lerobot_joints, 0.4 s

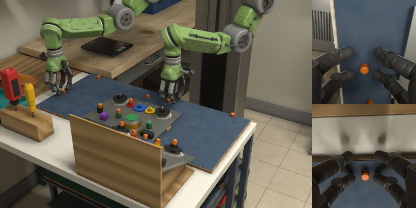R joints 15 28 16 54 138 122 -64, 594 -339 29, 0 0 -100, -99 -11 0, 27, tips 18 -21 147, 18 21 147, -18 21 146, -18 -21 146. L joints -21 -26 48 87 125 141 -27, 382 82 38, -1 0 -100, 99 11 -1, 26, tips 19 20 146, 18 -21 146, -18 -21 146, -18 21 146. Torso joints 789. Base. Camera 1470 883 793, -67 -54 -50, -63 78 -1
{"right_j1.pos": 15.3, "right_j2.pos": 28.2, "right_j3.pos": 16.5, "right_j4.pos": 53.7, "right_j5.pos": 138.0, "right_j6.pos": 121.6, "right_j7.pos": -63.6, "right_grip.pos": 21, "right_thumb_x.pos": 18.4, "right_thumb_y.pos": -21.3, "right_thumb_z.pos": 146.7, "right_index_x.pos": 18.4, "right_index_y.pos": 21.2, "right_index_z.pos": 146.6, "right_middle_x.pos": -18.4, "right_middle_y.pos": 21.2, "right_middle_z.pos": 146.5, "right_ring_x.pos": -18.4, "right_ring_y.pos": -21.3, "right_ring_z.pos": 146.5, "left_j1.pos": -20.9, "left_j2.pos": -26.2, "left_j3.pos": 48.4, "left_j4.pos": 87.2, "left_j5.pos": 125.2, "left_j6.pos": 141.3, "left_j7.pos": -27.4, "left_grip.pos": 20, "left_thumb_x.pos": 18.7, "left_thumb_y.pos": 20.3, "left_thumb_z.pos": 146.1, "left_index_x.pos": 18.4, "left_index_y.pos": -21.2, "left_index_z.pos": 145.8, "left_middle_x.pos": -18.4, "left_middle_y.pos": -21.0, "left_middle_z.pos": 145.8, "left_ring_x.pos": -18.4, "left_ring_y.pos": 21.0, "left_ring_z.pos": 145.8, "t1.pos": 789.5, "forward.pos": 0.0, "left.pos": 0.0, "turn_left.pos": 0.0}

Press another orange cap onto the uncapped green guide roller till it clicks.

{"right_j1.pos": 15.5, "right_j2.pos": 28.3, "right_j3.pos": 16.3, "right_j4.pos": 53.5, "right_j5.pos": 138.3, "right_j6.pos": 121.1, "right_j7.pos": -64.0, "right_grip.pos": 21, "right_thumb_x.pos": 18.4, "right_thumb_y.pos": -21.4, "right_thumb_z.pos": 146.7, "right_index_x.pos": 18.4, "right_index_y.pos": 21.3, "right_index_z.pos": 146.5, "right_middle_x.pos": -18.4, "right_middle_y.pos": 21.0, "right_middle_z.pos": 147.0, "right_ring_x.pos": -18.4, "right_ring_y.pos": -21.4, "right_ring_z.pos": 146.4, "left_j1.pos": -20.8, "left_j2.pos": -25.4, "left_j3.pos": 46.1, "left_j4.pos": 87.5, "left_j5.pos": 127.0, "left_j6.pos": 138.8, "left_j7.pos": -25.6, "left_grip.pos": 21, "left_thumb_x.pos": 18.7, "left_thumb_y.pos": 21.3, "left_thumb_z.pos": 147.1, "left_index_x.pos": 18.4, "left_index_y.pos": -22.2, "left_index_z.pos": 146.8, "left_middle_x.pos": -18.4, "left_middle_y.pos": -22.0, "left_middle_z.pos": 146.8, "left_ring_x.pos": -18.4, "left_ring_y.pos": 22.0, "left_ring_z.pos": 146.8, "t1.pos": 789.5, "forward.pos": 0.0, "left.pos": 0.0, "turn_left.pos": 0.0}
